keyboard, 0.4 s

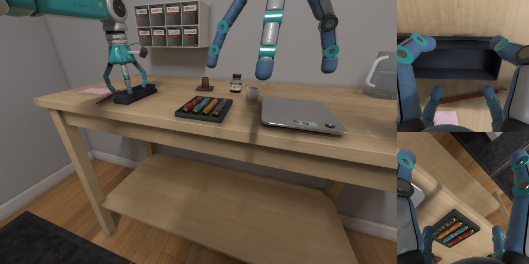R 89 21 239, 0 100 0, -94 0 34, 126, tips 0 -73 123, 72 0 123, 0 72 123, -72 0 123. L -238 128 570, 2 100 5, 42 4 -91, 85, tips 0 49 123, 49 0 123, 0 -49 123, -48 0 123. Head 20 28. Camera 175, 0 47 88, 100 0 0

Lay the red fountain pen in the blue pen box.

L> r10
